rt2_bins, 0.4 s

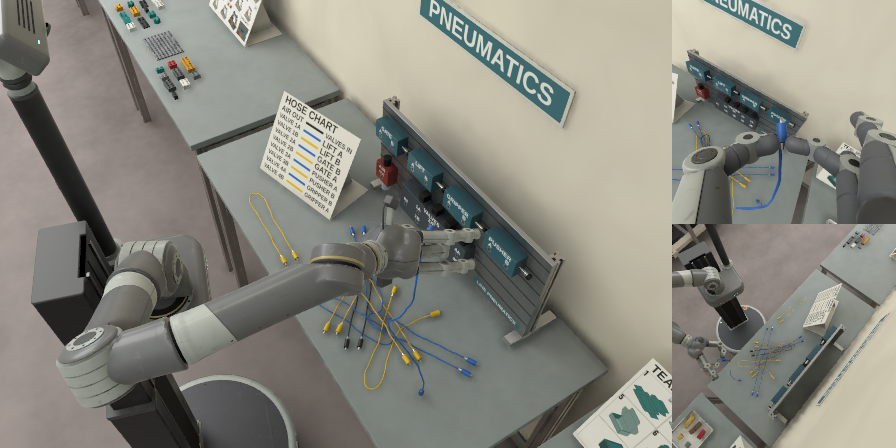R 625 -168 614, 76 45 -47, 61 -75 27, 6, tips 0 -18 159, 30 95 176, 0 11 161, -30 94 177. Base. Camera 298 -835 1515, 14 63 -76, 97 -24 -2

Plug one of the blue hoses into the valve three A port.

0 112 186 82 116 127 133 255 128 126 130 128 125 129 128 132 131 128 125 129 128 128 128
